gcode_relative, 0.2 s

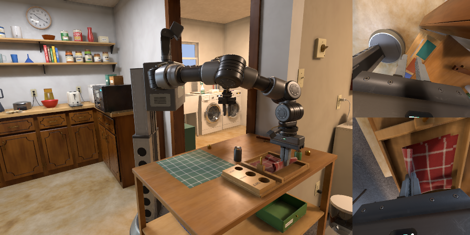R 625 -413 907, 0 0 -100, -70 71 0, 3. L 426 149 992, 0 0 -100, 89 -45 0, 22. Base. Camera 346 -1222 1273, -20 96 -21, 98 19 -4

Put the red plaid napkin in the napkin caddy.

T1 G91 G1 X2.9 Y-3.3 Z-9.2 A0.2 B0.3 C0.0 S21.6
